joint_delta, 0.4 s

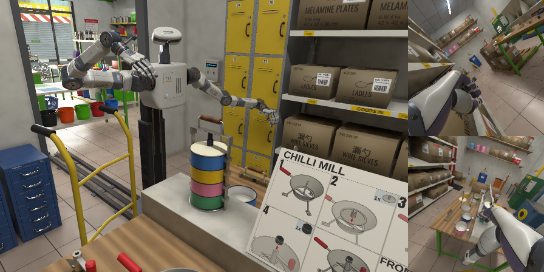R joints 72 106 -31 119 114 -70 31, 384 -383 483, 20 36 -91, 98 -4 20, 96, tips 15 -12 123, 21 106 124, 4 106 125, -13 107 122, -28 104 102. L joints 22 51 37 30 90 -78 -94, 483 698 51, 49 -17 -85, -81 28 -52, 6, tips 15 -36 124, 21 -57 125, 4 -58 126, -13 -58 122, -27 -60 109. Torso joints 730. Base. Camera 1355 -1100 638, -62 71 -34, 75 66 2

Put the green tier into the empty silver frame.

R499499501500499499501500 L502500499498500500499500t500500500i500500500m500500499r500500500l500500500 B517501431
